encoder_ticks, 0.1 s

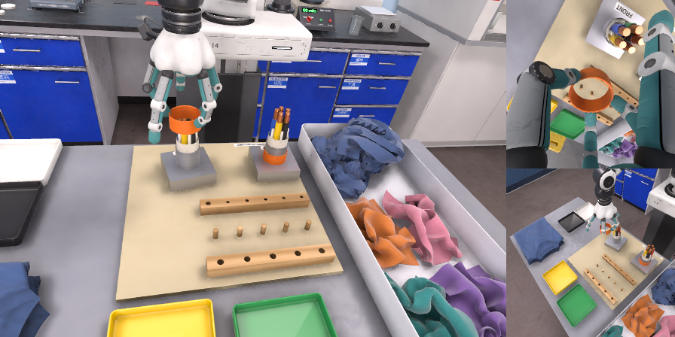R joints 19 11 124 0 45 -94, 459 -137 236, 1 0 -100, 27 96 0, 55, tips 0 -34 146, 98 -32 141, 21 29 146, -21 30 147, -89 -29 145. Torso joints 756. Camera 995 -156 548, -74 23 -63, 21 97 11
2267,2170,3457,2053,2562,982,55,0,-34,146,98,-32,141,21,29,146,-21,30,147,-89,-29,145,756

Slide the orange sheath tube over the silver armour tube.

2277,2128,3508,2048,2561,1023,41,0,-26,143,100,-32,140,17,23,144,-17,23,144,-89,-29,145,756
